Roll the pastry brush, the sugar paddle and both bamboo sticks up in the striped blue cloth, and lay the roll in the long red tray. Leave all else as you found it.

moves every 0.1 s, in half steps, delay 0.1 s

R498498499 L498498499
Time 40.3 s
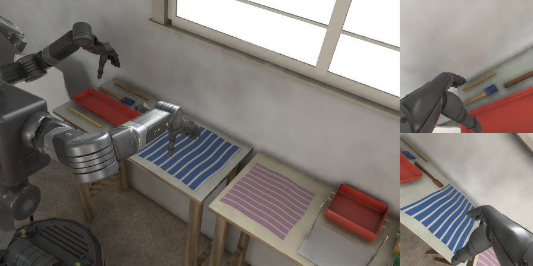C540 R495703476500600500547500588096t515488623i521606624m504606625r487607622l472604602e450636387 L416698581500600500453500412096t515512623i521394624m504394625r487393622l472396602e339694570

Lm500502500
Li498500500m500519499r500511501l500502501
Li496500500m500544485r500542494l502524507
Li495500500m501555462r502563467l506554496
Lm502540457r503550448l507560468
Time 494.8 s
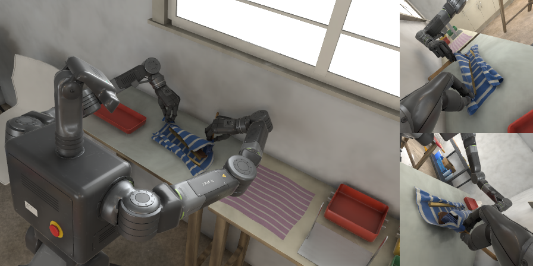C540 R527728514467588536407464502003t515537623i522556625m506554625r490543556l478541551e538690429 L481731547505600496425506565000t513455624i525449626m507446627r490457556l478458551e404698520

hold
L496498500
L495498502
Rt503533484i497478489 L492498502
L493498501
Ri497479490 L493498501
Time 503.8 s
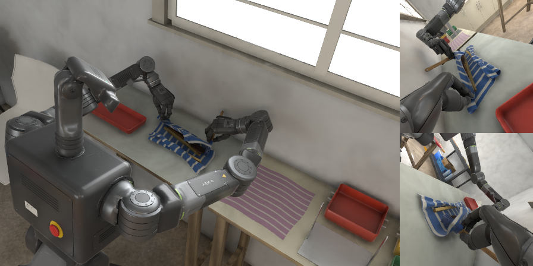C540 R527728514467588536407464503002t516536624i525555625m507553625r490543556l478541551e539690429 L475733551505600496425507565000t513455624i525449626m507446627r490457556l478458551e401698520

R504496493 L492498502
R504496493i495479489m499484489 L492498502
R504496493 L492498502
R506496494m499485491 L492498502
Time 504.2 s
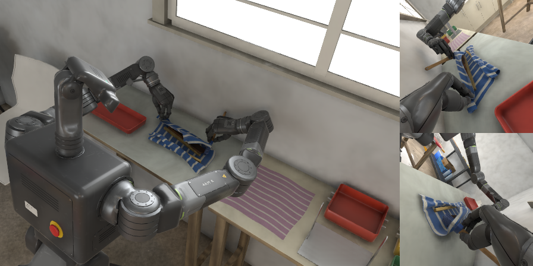C540 R527728514467588536407464503002t516536624i524555625m506552624r490543556l478541551e539690429 L474733552505600496425507565000t513455624i525449626m507445627r490457556l478458551e401698520

R506494494 L489500503
R504494493 L491500504
R505494491 L491500504
L491498504
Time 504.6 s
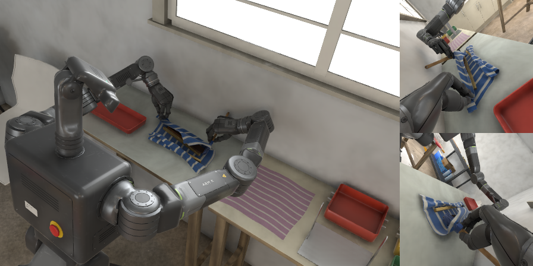C540 R527728514467587536407464503002t517536624i524556625m507552624r490543556l478541551e539690429 L474733552505600496425507566000t513455624i525449626m507445627r490457556l478458551e401698520

R507496490 L491498504
R507494490 L488498505
Rt499534482i495477488
R507496490 L488500505
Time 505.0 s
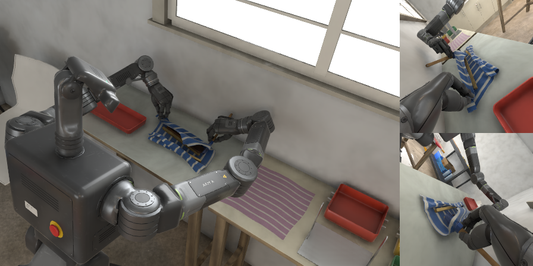C540 R528727513467587536407464503003t518537624i524557625m507551624r490543556l478541551e539690428 L473732553506600496425507566000t513455624i525449626m507445627r490457556l478458551e401698521

R507496490 L488500505
hold
hold
hold
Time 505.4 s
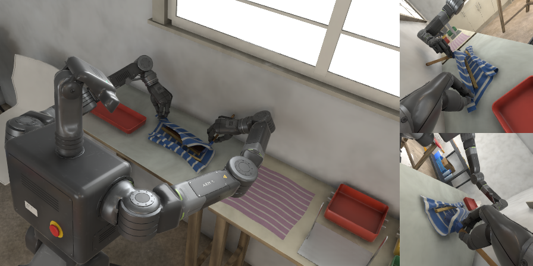C540 R528727513467587536407464503003t519536624i524557626m507551624r490543556l478541551e539690428 L473732553506600496425507566000t513455624i525449626m507445627r490457556l478458551e400698521

L491500504
Rt497534483i495476488m498487493
hold
hold
hold
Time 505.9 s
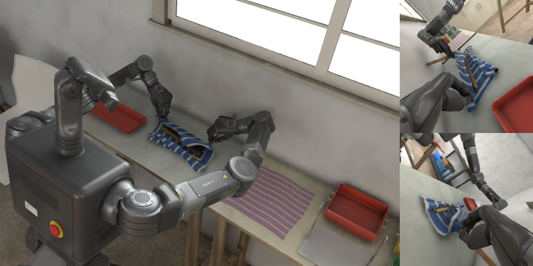C540 R528727513467587536407464503003t519537624i523557626m507551624r490543556l478541551e539690428 L472732553506600495425507566000t513455624i525449626m507445627r490457556l478458551e400698521

hold
hold
Rt496534482
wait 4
Rt495534482m498488493
hold
hold
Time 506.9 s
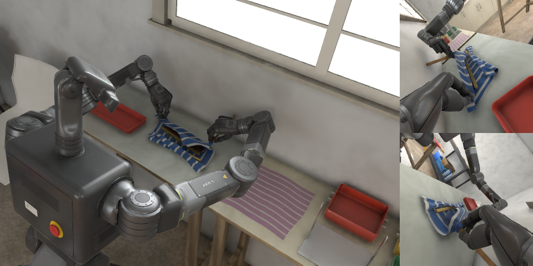C540 R528727513467587536407464503003t519537624i523557626m507551624r490543556l478541551e539690428 L472732553506600495425507566000t513455624i525449626m507445627r490457556l478458551e400698521

hold
Rt495534482m499489494
hold
Ri495475487m500490495
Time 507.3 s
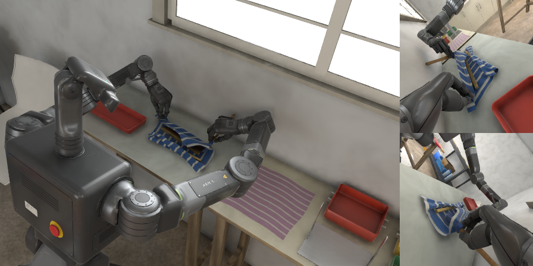C540 R528727513467587536407464503003t517537624i523557626m505551624r490543556l478541551e539690428 L472732553506600495425507566000t513455624i525449626m507445627r490457556l478458551e400698521

Rm502491496
hold
hold
Rm501489494
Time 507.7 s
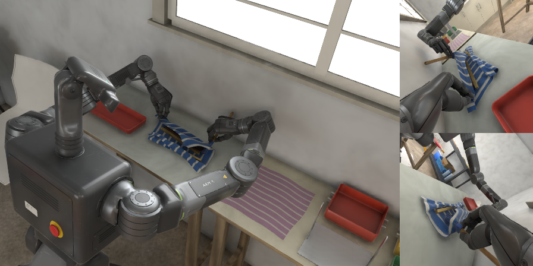C540 R528727513467587536407464503003t516537624i524557626m505552624r490543556l478541551e539690428 L473732553506600495425507566000t513455624i525449626m507445627r490457556l478458551e400698521

hold
hold
Rt495534482i494476488m497486493
hold
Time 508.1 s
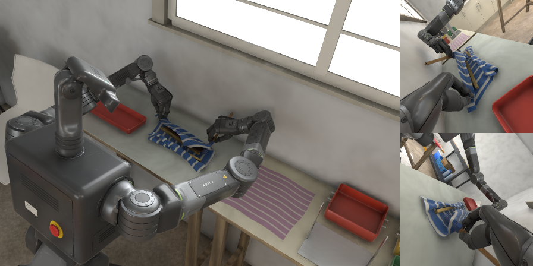C540 R528727513467587536407463503003t518537624i525557626m509553624r490543556l478541551e539690428 L473732553506600495425507566000t513455624i525449626m507445627r490457556l478458551e400698521

hold
Rm501489495
hold
hold
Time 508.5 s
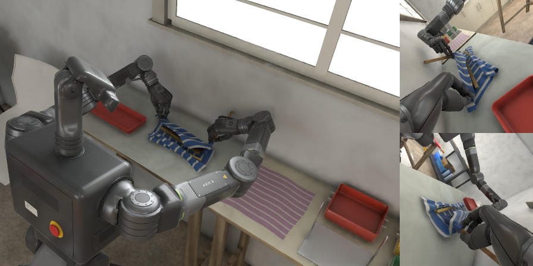C540 R528727513467587536407463503003t515537624i524557626m503552624r490543556l478541551e539690428 L473732553506600495425507566000t513455624i525449626m507445627r490457556l478458551e400698521

hold
hold
hold
Rt497533482i494475487
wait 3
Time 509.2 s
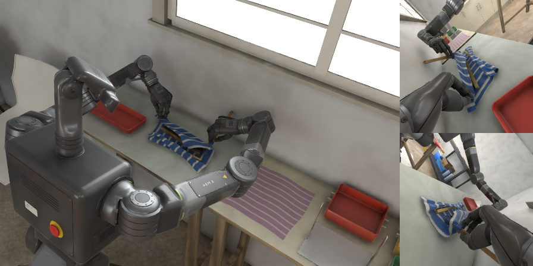C540 R528727513467587536407463503003t515537624i524557626m503552624r490543556l478541551e539690428 L473732553506600495425507566000t513455624i525449626m507445627r490457556l478458551e400698521

hold
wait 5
Rt497534482i494474486
hold
hold
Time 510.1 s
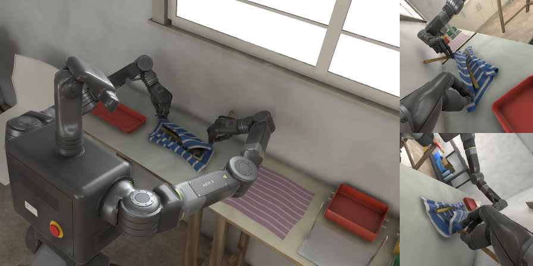C540 R528727513467587536407463503003t515537624i524556626m503552624r490543556l478541551e539690428 L473732553506600495425507566000t513455624i525449626m507445627r490457556l478458551e400698521

hold
hold
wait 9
Ri494473485
hold
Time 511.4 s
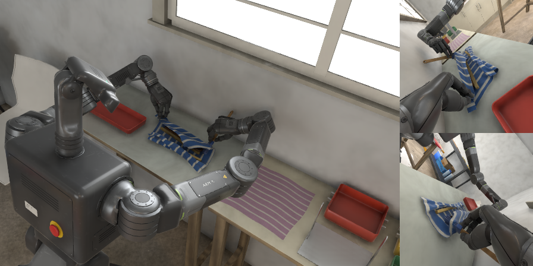C540 R528727513467587536407464503003t515537624i523557626m503552624r490543556l478541551e539690428 L473732553506600495425507566000t513455624i525449626m507445627r490457556l478458551e400698521

hold
hold
R505496491
R503496490497498496500
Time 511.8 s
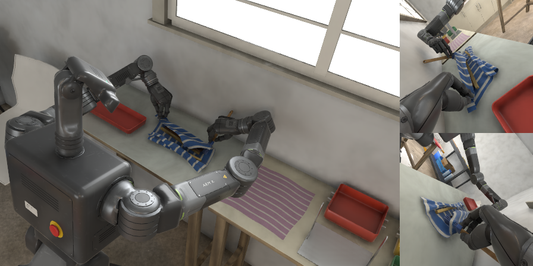C540 R528727513467587536407463503003t514537624i524556625m503552624r490543556l478541551e539690428 L473732553506600495425507566000t513455624i525449626m507445627r490457556l478458551e400698521

R502496488497496496500
R499496488497494496500
R496498486497494496500e497488505
R495498488497494496500e497488505
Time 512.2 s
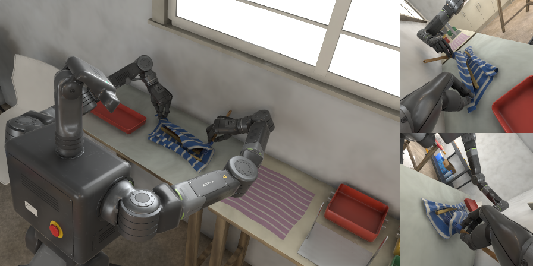C540 R527727513467588535407464501003t514537624i524556625m503552624r490543556l478541551e539690428 L473732553506600495425507566000t513455624i525449626m507445627r490457556l478458551e400698521

R496496486497492496500e496490507
R496498486496492495500
R495496488496492495500
R494494486496492498500
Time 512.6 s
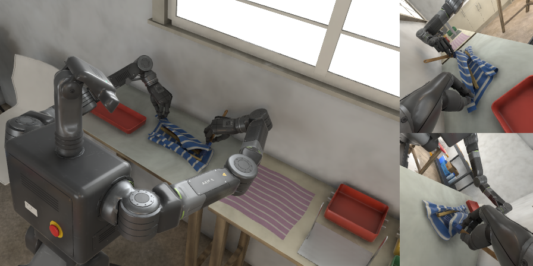C540 R525727512467589532406466497003t514536624i524556625m503552624r490543556l478541551e539688428 L472732553506600495425507566000t513455624i525449626m507445627r490457556l478458551e400698521

R494494486496490498500
R496496486497490496500
R498498487497488496500
R499498486499490497500
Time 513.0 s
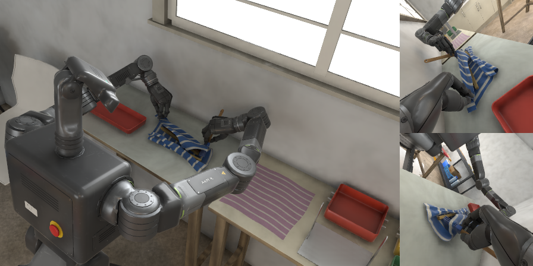C540 R523727511466589530406466492003t514536624i524555625m503552624r490543556l478541551e538688430 L472732553506600495425507566000t513455624i525449626m507445627r490457556l478458551e400698521

R499498486498490499500
R499498484497490496500
R500496487497490496500
R499496486497490496500
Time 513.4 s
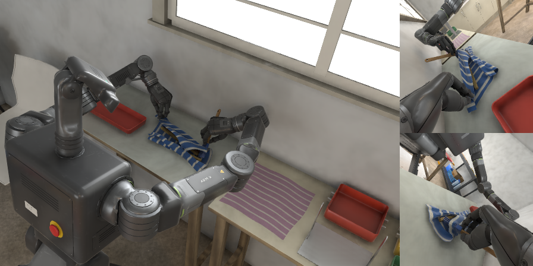C540 R522727509464589527407467487003t513536624i524555625m503552624r490543556l478541551e537688431 L472732553506600495425507566000t513455624i525449626m507445627r490457556l478458551e400698521

R499496484496490498500t499535482i494474485m502488494
R499498484496490498500
R501498485497490496500
R501498485497490496500
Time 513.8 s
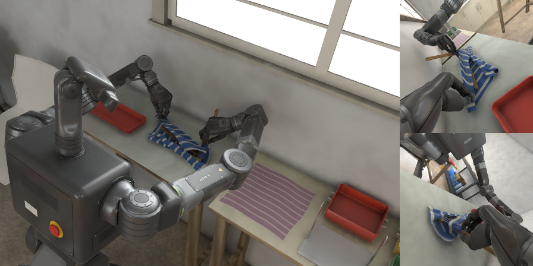C540 R521727508463589525408467481003t513536624i523555625m503552624r490543556l478541551e536687433 L472732553506600495425507566000t513455624i525449626m507445627r490457556l478458551e400698521

R501496485497490496500
R501498485496492498500
R503498486496494498500
Rt501536481
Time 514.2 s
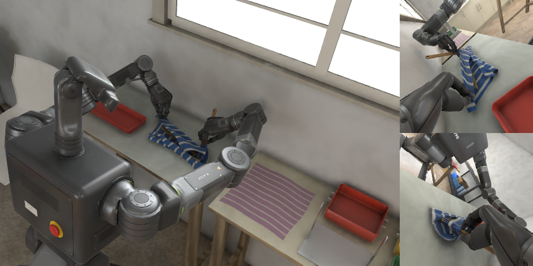C540 R520727507462590522409467477003t512535624i523554625m503552624r490543556l478541551e534687434 L473732553506600495425508566000t513455624i525449626m507445627r490457556l478458551e400698521

R504498488497496496500
hold
hold
hold
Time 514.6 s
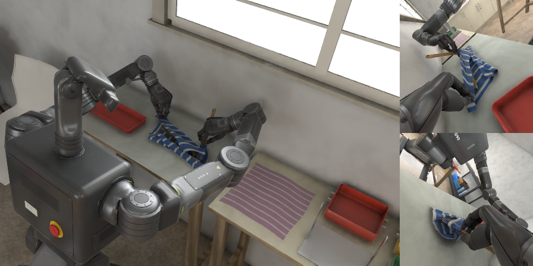C540 R520727507462590522409467475003t512535624i523554625m503552624r490543556l478541551e534687435 L473732553506600495425508566000t513455624i525449626m507445627r490457556l478458551e400698521

hold
hold
hold
Rt502536481
hold
hold
hold
hold
hold
Rt503536481
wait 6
Rt504537480
hold
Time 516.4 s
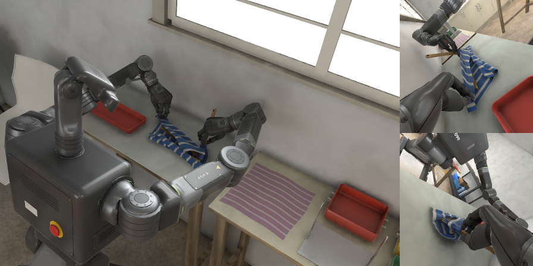C540 R520727507462590522409467475003t512535624i523554625m503552624r490543556l478541551e534687435 L473732553506600495425507566000t513455624i525449626m507445627r490457556l478458551e400698521

hold
hold
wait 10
Rt505537480
hold
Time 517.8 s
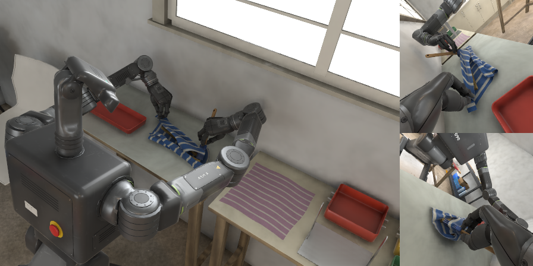C540 R520727507462590522409467475003t513535624i523554625m503552624r490543556l478541551e534687435 L472732553506600495425507566000t513455624i525449626m507445627r490457556l478458551e400698521

hold
hold
hold
hold
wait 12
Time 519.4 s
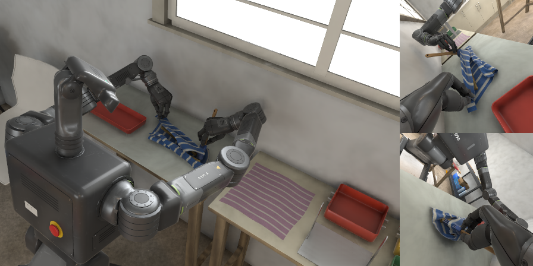C540 R520727507462590522409467475003t513535624i523554625m503552624r490543556l478541551e534687435 L472732553506600495425507566000t513455624i525449626m507445627r490457556l478458551e400698521

hold
Rt506538480i495475486m502488494
hold
Rm500489495
Rm497491496
hold
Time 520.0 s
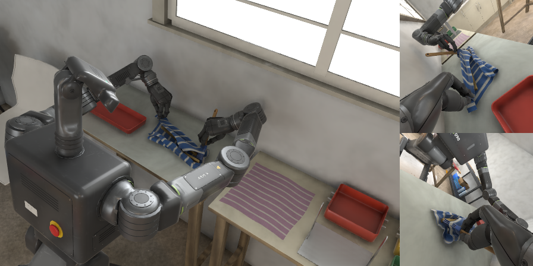C540 R520727507462590521409467475003t514535624i523554625m508553625r490543556l478541551e534687435 L472732553506600495425507566000t513455624i525449626m507445627r490457556l478458551e400698521

Rm500488495
hold
hold
hold
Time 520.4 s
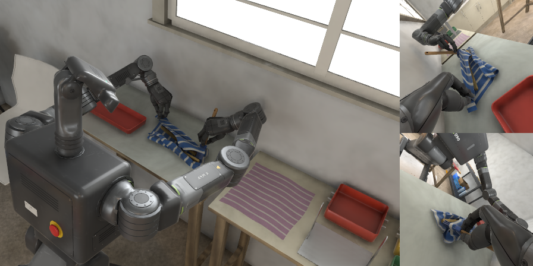C540 R520726507462590521409467475003t513536624i523554625m507554625r490543556l478541551e534686435 L472732553506600495425507566000t513455624i525449626m507445627r490457556l478458551e400698521

hold
Rt507537480i496476487m498489495 L491500504
L490500506
L489498508
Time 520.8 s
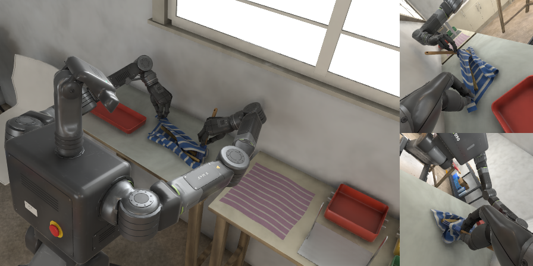C540 R520726507462590522409467475003t513536624i523554625m508554625r490543556l478541551e534686435 L472732553506600495425507566000t513455624i525449626m507445627r490457556l478458551e400698521

L488498510
Rt508537480m498488494 L487496507
L487498507
L486498509
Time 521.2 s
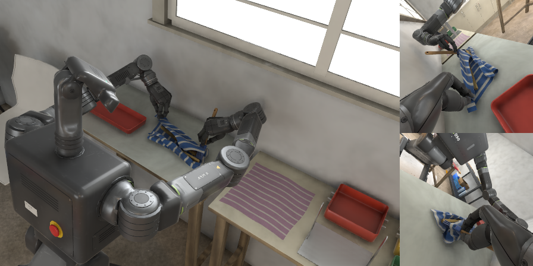C540 R520726507462590522409467475003t513536624i522554625m507554625r490543556l478541551e534686435 L472732553506600495425508566000t513455624i525449626m507445627r490457556l478458551e400698521

hold
L486498509
L486496509
L484496509
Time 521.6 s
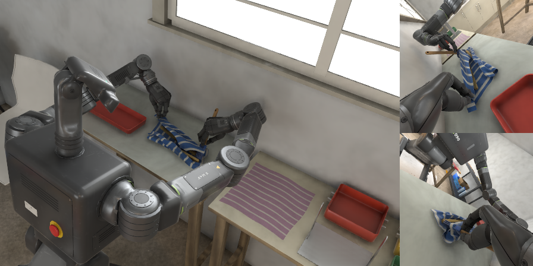C540 R520726507462590522409467475003t514536624i522555625m507554625r490543556l478541551e534686435 L471732554506600495425508566000t513455624i525449626m507445627r490457556l478458551e400697521

hold
hold
hold
hold
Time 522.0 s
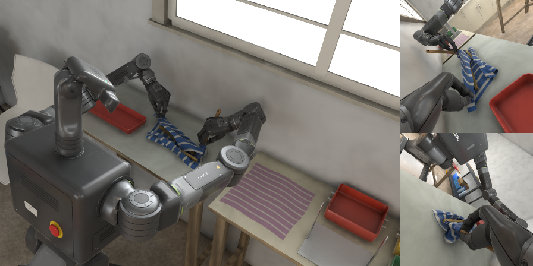C540 R519726507462590522409467475004t515536624i522555625m507554625r490543556l478541551e534687435 L470731554506600495425508566000t513455624i525449626m507445627r490457556l478458551e399697521

hold
hold
hold
hold
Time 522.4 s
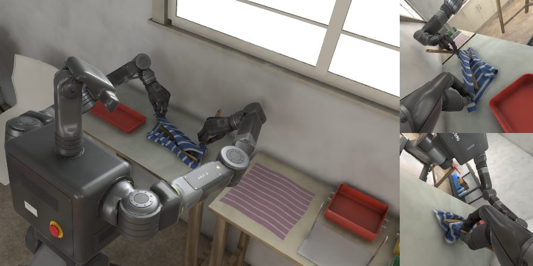C540 R519726507462590522409467475004t515536624i522555625m507554625r490543556l478541551e534687435 L470731554506600495425508566000t513455624i525449626m507445627r490457556l478458551e399697521

hold
hold
Rt508537480i497476487m498487494
hold
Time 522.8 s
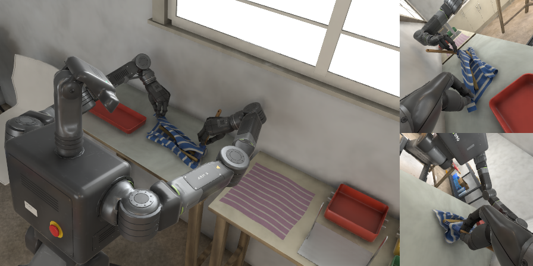C540 R519726507461590522409467475004t515536624i522554625m507554625r490543556l478541551e534687435 L470731554506600495425508566000t513455624i525449626m507445627r490457556l478458551e399697521

hold
hold
hold
hold
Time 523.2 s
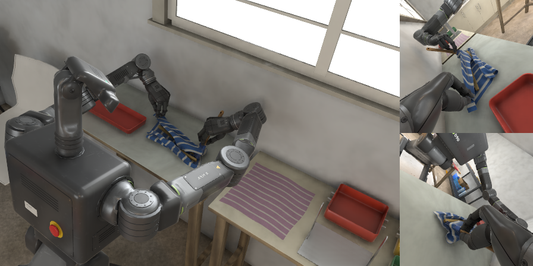C540 R520726507462590521409467475003t516536624i521554625m506554625r490543556l478541551e534686435 L470732554506600495425508566000t513455624i525449626m507445627r490457556l478458551e399697521

hold
R506502492499500497500
hold
hold
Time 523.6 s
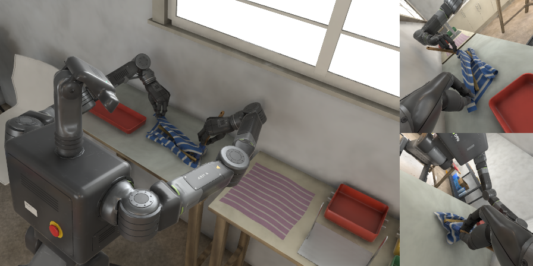C540 R520726507461590522409467475003t516536624i521554625m506554625r490543556l478541551e534686435 L470732554506600495425507566000t513455624i525449626m507445627r490457556l478458551e399697521

hold
hold
Rt505537480i497478488m499486493
hold
hold
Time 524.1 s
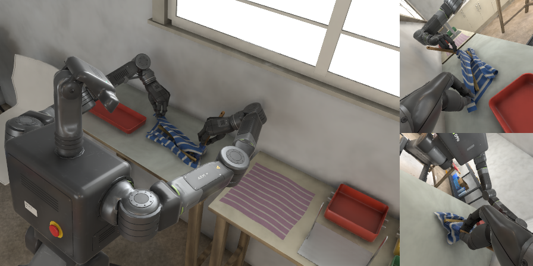C540 R520726507461590522409467475003t517536624i522554625m507554625r490543556l478541551e534687435 L470732554506600495425507566000t513455624i525449626m507445627r490457556l478458551e399697521

hold
hold
R506504489497500494500
R506504489497502494500 L493498505
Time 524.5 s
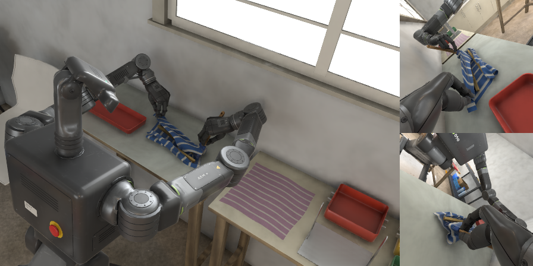C540 R520726507461589522409466475003t518536624i523553625m509554625r490543556l478541551e534687435 L470732554506600495425508566000t513455624i525449626m507445627r490457556l478458551e399697521

R506504492495502493500 L494498503
R506504492496504491500 L496498503
R506504494494504490500
R506504492495504488500 L496500503
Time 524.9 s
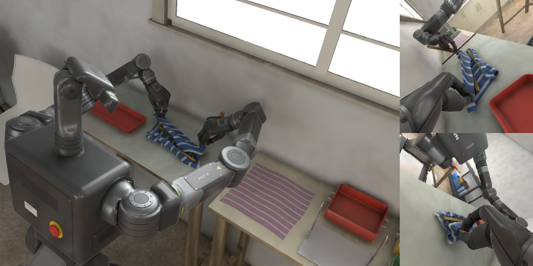C540 R519726507463590522408468477003t518536624i523553625m509555625r490543556l478541551e535686434 L470731554506600495425507566000t513455624i525449626m507445627r490457556l478458551e400697521

R506504494495504488500 L497500501
R506504494495504488500 L500500500
R507504495495506488500t503537479i495479489m496484492 L500498500
R507506495495506488500 L500498500
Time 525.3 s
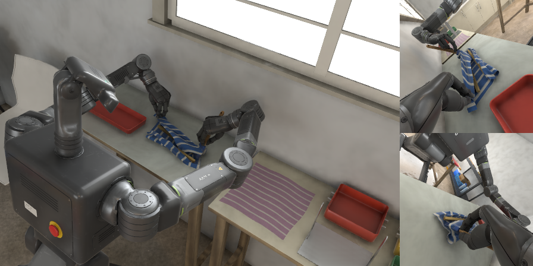C540 R519726507468592521406472480003t518536624i523553625m509555625r490543556l478541551e536686433 L471732554506600495425507566000t513455624i525449626m507445627r490457556l478458551e400697521

R507506495495506488500 L500498500
R505504496495506488500 L500498500
R504504497495506488500m503487493 L500498500
R504506497495504488500 L501498498
